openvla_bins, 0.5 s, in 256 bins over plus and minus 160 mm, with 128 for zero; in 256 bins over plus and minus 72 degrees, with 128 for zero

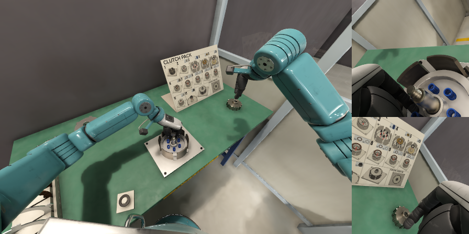R 238 -94 490, 2 64 76, 27 -74 62, 9, tips 15 30 125, 15 63 126, 6 44 74. L -12 91 586, 0 68 74, -100 7 -6, 2, tips 15 -35 125, 16 -58 126, 6 -44 69. Base. Camera 546, 0 -68 -74

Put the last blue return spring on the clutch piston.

128 128 128 128 128 128 23 128 128 128 128 128 128 128 128 128 128 132 133 128 128 128 0 128 128 128 128 128 128 128 128 128 128 128 128
